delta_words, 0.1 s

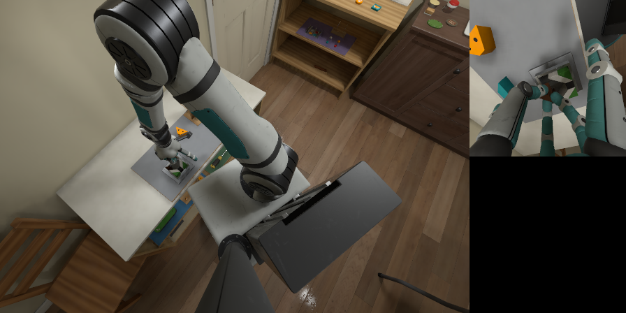R -274 793 309, -4 100 -1, -42 -3 -91, 10, tips 0 -12 146, 92 -30 144, 8 10 146, -9 11 147, -89 -29 145. Camera 895, 0 93 36, 100 0 0

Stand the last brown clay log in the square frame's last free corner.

R down 3 away 1 ccw 1 close 10t500507495i500500499m494497497r507492494l500500500
